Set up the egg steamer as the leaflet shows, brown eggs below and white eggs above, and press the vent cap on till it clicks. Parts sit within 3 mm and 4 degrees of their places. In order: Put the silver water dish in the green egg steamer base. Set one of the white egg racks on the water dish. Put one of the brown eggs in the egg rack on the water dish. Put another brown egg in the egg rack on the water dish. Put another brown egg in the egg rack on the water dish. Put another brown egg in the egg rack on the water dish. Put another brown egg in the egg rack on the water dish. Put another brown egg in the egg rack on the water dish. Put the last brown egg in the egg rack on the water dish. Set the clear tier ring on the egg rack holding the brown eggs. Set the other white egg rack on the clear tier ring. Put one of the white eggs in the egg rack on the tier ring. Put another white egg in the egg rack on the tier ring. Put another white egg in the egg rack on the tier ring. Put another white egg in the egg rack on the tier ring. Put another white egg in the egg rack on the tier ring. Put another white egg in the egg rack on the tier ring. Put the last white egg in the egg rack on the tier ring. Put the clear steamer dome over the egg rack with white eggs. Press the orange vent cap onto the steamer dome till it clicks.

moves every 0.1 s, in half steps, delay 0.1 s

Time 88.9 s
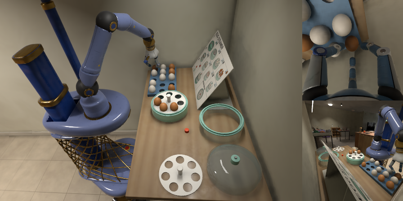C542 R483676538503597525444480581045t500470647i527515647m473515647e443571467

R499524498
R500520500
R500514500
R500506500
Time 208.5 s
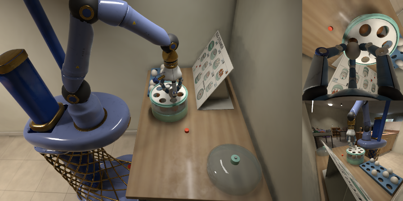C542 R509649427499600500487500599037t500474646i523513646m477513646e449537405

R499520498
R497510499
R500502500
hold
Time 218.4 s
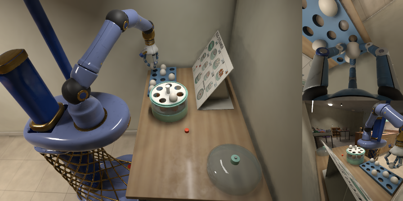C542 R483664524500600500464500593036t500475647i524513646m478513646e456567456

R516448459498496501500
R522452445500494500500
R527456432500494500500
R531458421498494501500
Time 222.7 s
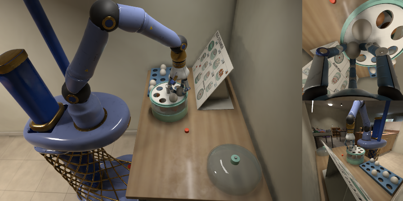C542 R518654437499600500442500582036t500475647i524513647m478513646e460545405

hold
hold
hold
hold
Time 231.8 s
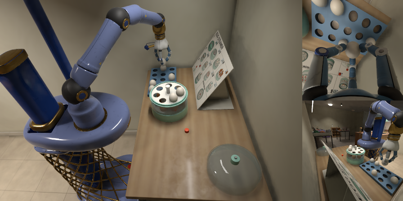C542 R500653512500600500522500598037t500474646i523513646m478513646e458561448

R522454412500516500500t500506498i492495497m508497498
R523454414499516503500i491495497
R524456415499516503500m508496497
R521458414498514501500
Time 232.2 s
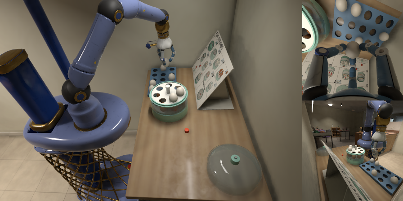C542 R504644495500600501532499595036t500474646i523513646m478513647e457552438

R521464414498514501500
R526470410498516501500
R527480407498518501500t500505499i493496497m506497498
R527488407498518501500t500504499m505497498
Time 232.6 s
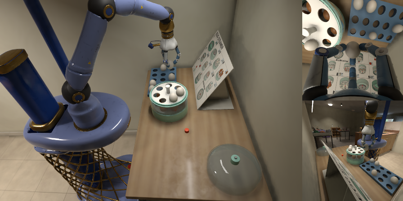C542 R510637473500600501545499589036t500474646i523513646m478513646e452543424

R526494410498516501500i494497498m505498498
R524500415498514501500
R518506431500512500500
R513512449500510500500
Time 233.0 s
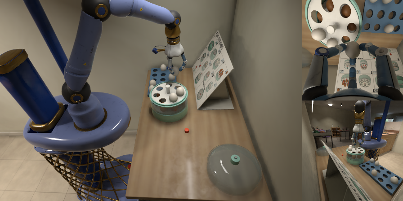C542 R515636456499600501554499584036t500474646i523513646m478513646e451541418

R506524471
R503532488
R500536496
R500536500
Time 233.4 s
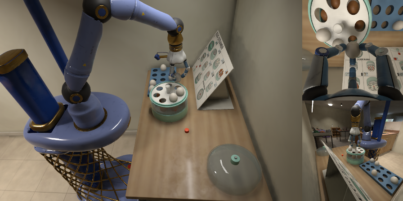C542 R516643450499600501557500583036t500474646i523513646m478513646e454541416

R501536502
R500536500
R500530500
R498520501
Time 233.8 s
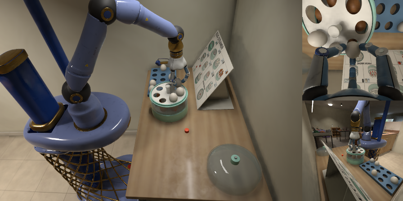C542 R516651451499600501556500583036t500474646i523513646m478513646e457544418

R498510501
hold
hold
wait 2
R500500500498500501500
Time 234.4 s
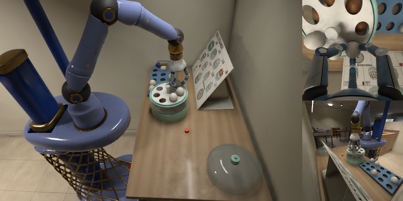C542 R516652451499600501556500583036t500474646i523513646m478513646e457544418

R502502499496500500500
R502504499
R500504500
hold
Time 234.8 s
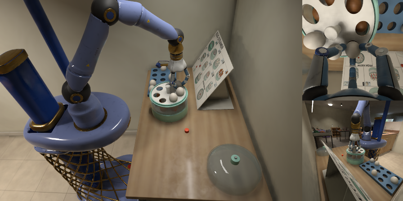C542 R516653451499600499556501583036t500474646i523513646m478513646e458545419

R500502500
R500504500
R500504500
hold
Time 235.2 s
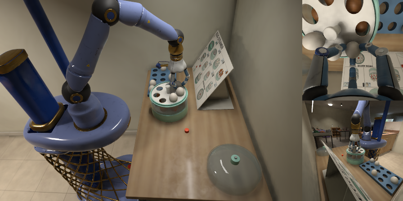C542 R516654451499600499556501583036t500474646i523513646m478513646e458545419

R500502500
hold
R500498500
hold
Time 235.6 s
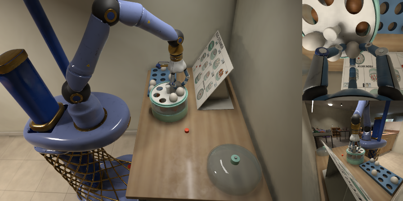C542 R516654451499600499556501583036t500474646i523513646m478513646e458545419

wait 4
Rt500503499i495498498m504498499
Rt500501500i499499500m501499500
Rt500499500i501500500m499500500
Rt500498500i501501500m499501500
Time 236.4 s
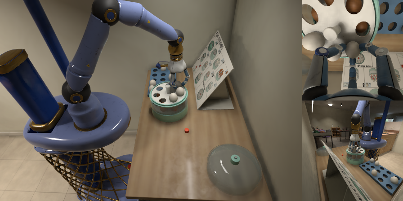C542 R516654451499600499556501583037t500473647i524513647m477513647e458545419

Rt500498500i502501500m498501500
Rt500498500i502502500m498502500
Rt500498500m497502500
hold
Rt500499500
hold
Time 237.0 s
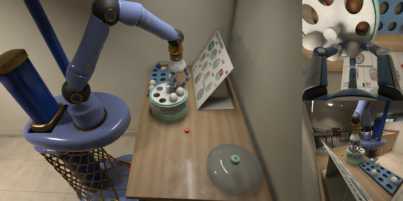C542 R516654451499600499556501583045t500470647i526515647m474515647e458545419

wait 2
R500492500
R500482500
R500468500
R500458500
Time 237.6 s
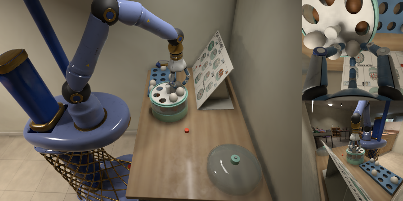C542 R516651451499600499556501583045t500470647i526515647m473516647e457544418

R498454505
R496458515
R495474540500496500500
R490494562501492502500
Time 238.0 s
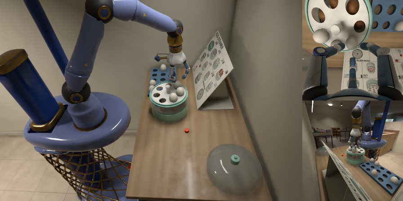C542 R516642453500600499556501583045t500470647i526515647m473516647e454542419

R484504578503490501500
R481508585502488499500
R479512586502488499500
R482516586504488498500
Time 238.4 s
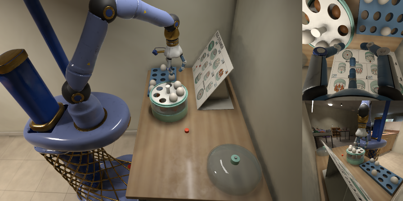C542 R512643471499600500549501587045t500470647i526515647m473516647e456546426

R482518586504490498500
R482518586502490499500
R481520589502488499500
R481522589504488498500
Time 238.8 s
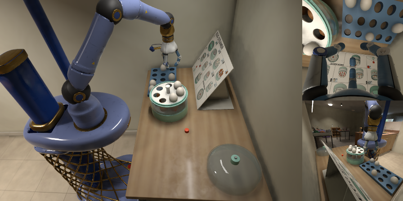C542 R508647490500600501542499591045t500470647i526515647m473516647e458553437

R482522588504488500500
R482520586504490500500
R482520586504490498500
R482520588504488498500
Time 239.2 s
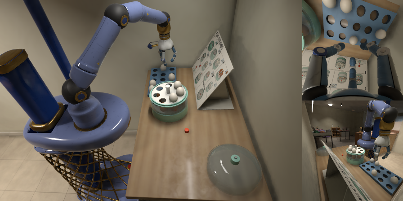C542 R504652510499600503534498594045t500470647i526515647m473516647e460563448

R482522586504488498500
R481522585504490498500
R483524575504490498500
R486528562504490498500
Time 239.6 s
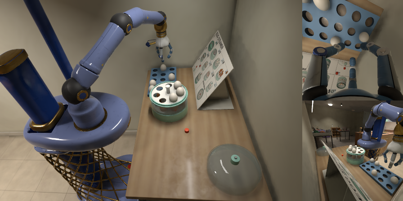C542 R500656527500600504527496596045t500470647i526515647m473516647e460573458

R491532542
R497536526502498499500
R500538513
R499536507
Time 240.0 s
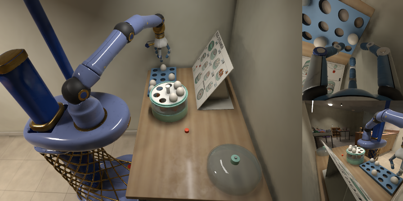C542 R498663537500600505522495597045t500470647i526515647m473516647e458585465

R499530503
R502520499
R501510497
hold
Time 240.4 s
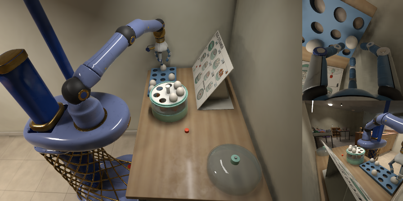C542 R498670538500600505522495597045t500470647i526515647m473516647e459589466

hold
hold
hold
R500508500
R500518500
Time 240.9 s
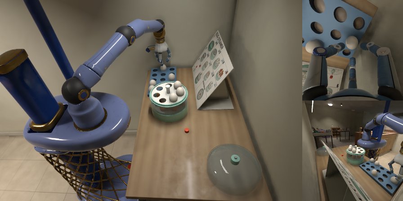C542 R498670538500600505522495597045t500470647i526515647m473516647e459589466

R499524498
R499528498
R499530498
R500530500
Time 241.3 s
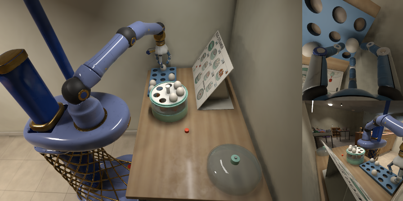C542 R498675538500600505522495597045t500470647i526515647m473516647e459591467

R500524500
R500518500
R500510500
hold
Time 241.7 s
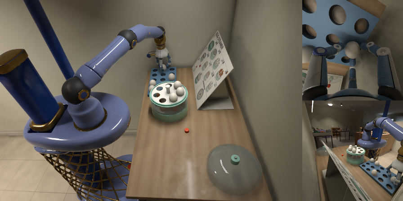C542 R498681538500600505522495597045t500470647i526515647m473516647e460594467

hold
Rt500503500i497498500m503498500
Rt500505500i495497500m505497500
Rt500505500
Rt500503500i495497500m505497500
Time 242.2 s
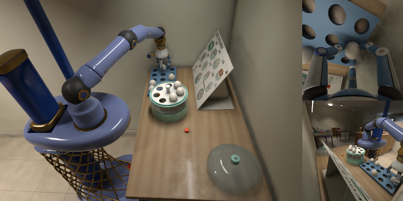C542 R498681538500600505522495597040t500472647i524514647m476514647e460594467

Rt500503498i496498498m504498498
Rt500507497i492495496m508495496
Rt500508497i491495496m509495496
Rt500507498
hold
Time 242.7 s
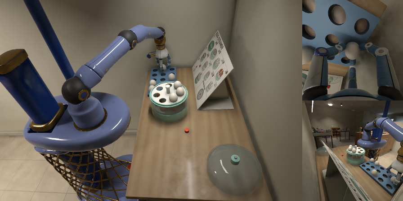C542 R498681538500600505522495597037t500473646i523513647m477513647e460594467

hold
R498490501
R498478501
R498464501
R499452498
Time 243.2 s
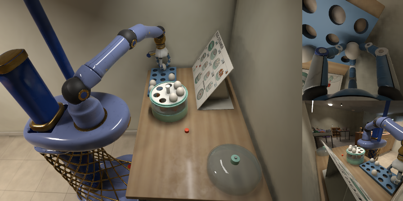C542 R498678538500600505522495597037t500473647i523513647m477513647e459592467

R501444497
R500442496
R500442491
R500444482
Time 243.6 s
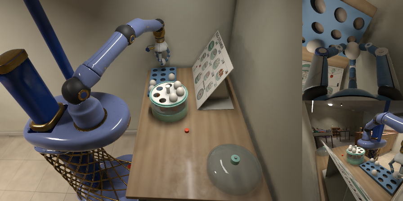C542 R498666537500600506522495597037t500473647i523513647m477513647e458584465

R499450461500496500500
R496454442500494500500
R498458426498494501500
R498462417499492503500
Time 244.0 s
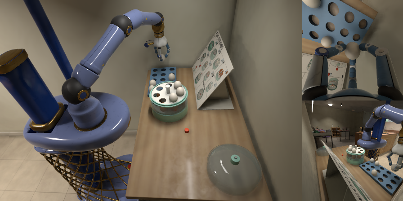C542 R498655528501600506519494598037t500473646i523513647m477513647e458568455

R497462410499492503500
R497460406498492501500
R497460406498492501500
R497462406498492501500
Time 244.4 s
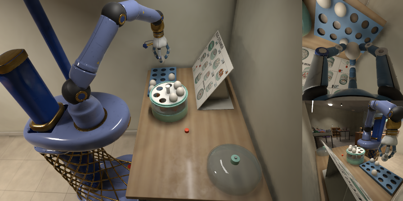C542 R497648510500600506514494599037t500473646i523513647m477513647e457555443

R497464406498492501500
R496464404498492501500
R496468404499492503500
R498474403499492503500
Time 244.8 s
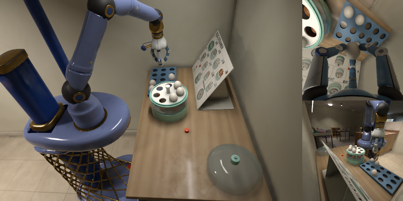C542 R496640490500600506508494599037t500473646i523513647m477514647e451543428

R498482403498492501500
R498490403498492501500
R498494403498492501500
R500496402498492501500
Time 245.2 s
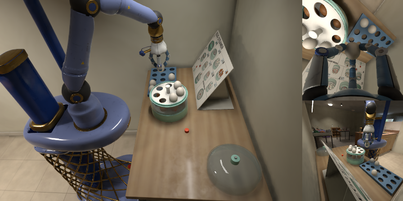C542 R496636468499600506502494600037t500473646i523513647m477514647e443536416

R498498403498492501500
R497498402498492501500
R499500405498492501500
R499502414498492501500
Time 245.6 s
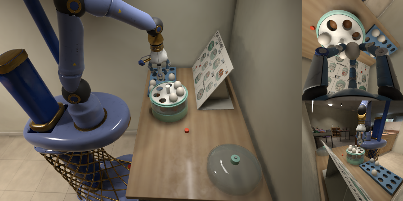C542 R495636444499600506495494600037t500473646i523513647m477514647e433531406

R499508429498494501500
R499514447498496501500
R499526470
R500534487
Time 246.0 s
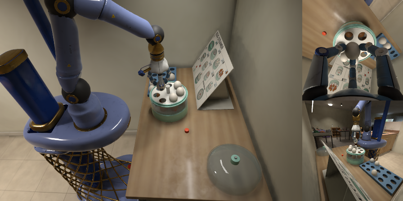C542 R495638431498600506491494599037t500473646i523513647m477514647e431530404

R502538495
R501538497
R500538500
R498534501m508494497
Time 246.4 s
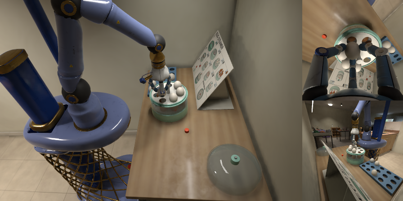C542 R495647429498600505491494599037t500473646i523513647m477514647e438533404

R498528501
R498520501
R500510500
hold
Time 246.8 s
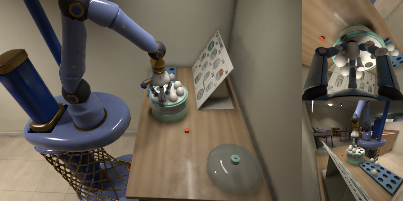C542 R495653429498600505491495599037t500473647i523513647m477513647e441534404

hold
hold
R500500500
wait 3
R499500498499500498500
R499502498500500496500
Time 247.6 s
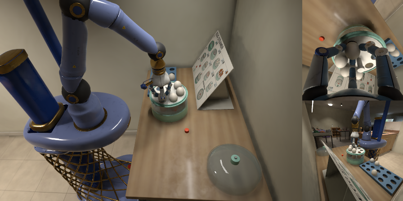C542 R495653429498600505491495599037t500473647i523513647m477513647e441534404

R499504498
R499506498
R500506500
R501504502
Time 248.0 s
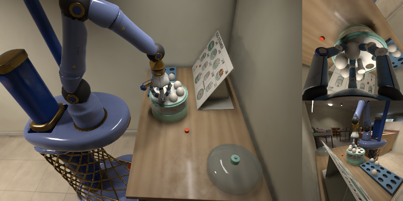C542 R495654428500600505491495599037t500473647i523513647m477513647e441534404

R500502500
R500502500
R500502500
R500500500
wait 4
Ri493494497
Rm508495497
Rt500503499i497498499m504498499
